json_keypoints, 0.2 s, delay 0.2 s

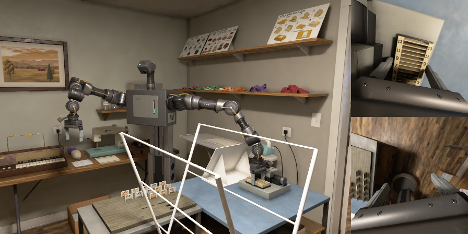R 580 -255 1146, 0 0 -100, 0 -100 0, 110. L 90 824 871, 3 5 -100, 87 -50 0, 86. Base. Camera 1711 1011 1502, -89 -43 -14, -43 90 0
{"right": {"points": [579.7, -254.9, 1265.9, 579.6, -189.9, 1145.8, 579.6, -319.9, 1145.9]}, "left": {"points": [86.8, 817.6, 991.1, 135.9, 797.2, 871.1, 43.9, 850.3, 871.5]}, "base": [0.0, 0.0, 0.000]}

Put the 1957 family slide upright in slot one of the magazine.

{"right": {"points": [579.7, -255.1, 1265.7, 579.6, -190.1, 1145.8, 579.6, -320.1, 1145.7]}, "left": {"points": [85.6, 816.7, 1020.1, 135.6, 796.5, 900.5, 43.7, 849.7, 900.2]}}
